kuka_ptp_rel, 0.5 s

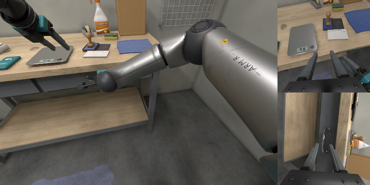R joints 99 12 -121 92 -154 52 23, 586 58 89, 83 22 -50, 52 -1 86, 36. L joints 93 42 -70 84 -113 77 33, 604 180 252, 65 -10 -75, -15 -99 0, 44. Torso joints 85. Camera 91 -19 415, 73 -17 -66, -23 -97 0

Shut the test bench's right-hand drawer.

R: PTP_REL {A1 0.52, A2 0.57, A3 0.26, A4 1.76, A5 0.05, A6 1.07, A7 0.18}
L: PTP_REL {A1 0.02, A2 0.02, A3 0.00, A4 0.09, A5 -0.01, A6 0.04, A7 0.06}
